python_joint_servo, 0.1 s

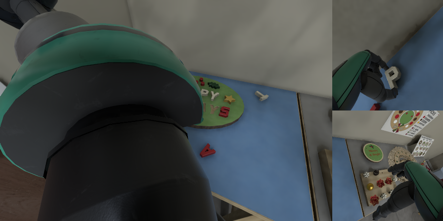R joints 119 14 -78 99 -101 100 -98, 425 67 381, 0 0 -100, 100 0 0, 96, tips 15 -12 123, 21 106 124, 4 106 125, -13 107 122, -28 104 102. L joints 52 128 -109 99 60 -42 121, -11 739 21, 0 0 -100, 53 -85 0, 31, tips 15 -14 125, 15 -77 126, 7 -44 75, -10 -40 66, -21 -39 59. Torso joints 288. Base. Head 71 47. Camera 60 75 500, 16 64 -75, 94 -33 -8
right.servo_j([2.073, 0.251, -1.369, 1.730, -1.763, 1.747, -1.703])
right.gripper.move(0.096)
right.move_thumb(0.015, -0.012, 0.123)
right.move_index(0.021, 0.106, 0.124)
right.move_middle(0.004, 0.106, 0.125)
right.move_ring(-0.013, 0.107, 0.122)
right.move_little(-0.028, 0.104, 0.102)
left.servo_j([0.908, 2.238, -1.896, 1.735, 1.043, -0.737, 2.113])
left.gripper.move(0.031)
left.move_thumb(0.015, -0.014, 0.125)
left.move_index(0.015, -0.077, 0.126)
left.move_middle(0.007, -0.044, 0.075)
left.move_ring(-0.010, -0.040, 0.066)
left.move_little(-0.021, -0.039, 0.059)
torso.move(0.288)
base.move(0.000, 0.000, 0.000)
head.move(1.239, 0.822)

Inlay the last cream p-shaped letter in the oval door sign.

right.servo_j([2.073, 0.253, -1.368, 1.732, -1.763, 1.747, -1.703])
left.servo_j([0.890, 2.281, -1.857, 1.760, 1.077, -0.749, 2.070])
left.gripper.move(0.016)
left.move_thumb(0.016, -0.023, 0.124)
left.move_index(0.016, -0.068, 0.125)
left.move_middle(0.007, -0.044, 0.073)
left.move_ring(-0.010, -0.040, 0.064)
left.move_little(-0.021, -0.040, 0.057)
